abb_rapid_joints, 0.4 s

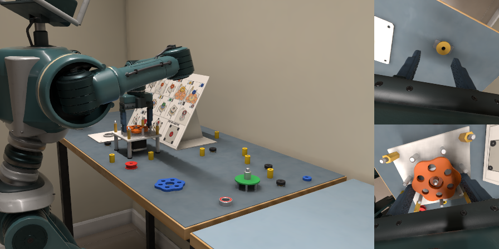R joints 100 -4 -99 89 -80 81 1, 367 110 95, 0 0 -100, 100 0 0, 89. L joints 87 105 -84 106 92 -93 12, 291 544 110, 0 0 -100, -17 99 0, 60. Torso joints 381. Base. Camera -260 -1168 455, 53 81 -24, 83 -55 0
T_ROB_R: MoveAbsJ [100.0,-4.2,-98.7,88.6,-79.7,81.0,1.4], vmax, fine, tool0;
T_ROB_R: g_MoveTo 89.1;
T_ROB_L: MoveAbsJ [87.0,104.7,-83.7,106.4,91.8,-92.9,11.7], vmax, fine, tool0;
T_ROB_L: g_MoveTo 60.2;
Set_torso [381.4];
Set_base [0.0,0.0,0.0];

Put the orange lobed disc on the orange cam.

T_ROB_R: MoveAbsJ [99.5,-4.2,-99.1,88.7,-80.1,80.6,1.6], vmax, fine, tool0;
T_ROB_R: g_MoveTo 83.1;
